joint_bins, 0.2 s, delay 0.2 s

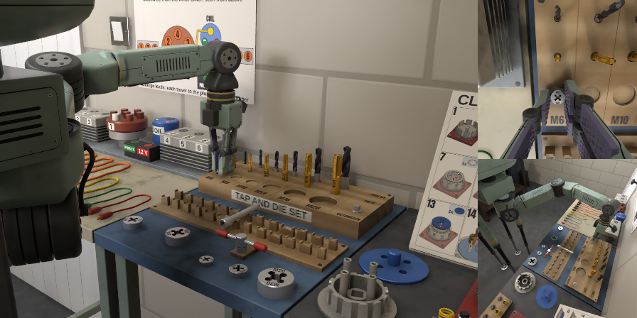R joints -57 107 92 76 73 93 -19, 793 189 59, 0 0 -100, 0 -100 0, 18. Torso joints 618. Base. Camera -40 -521 416, 75 59 -30, 62 -78 1

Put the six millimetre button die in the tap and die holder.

128 128 128 128 128 128 126 70 128 128 128 128
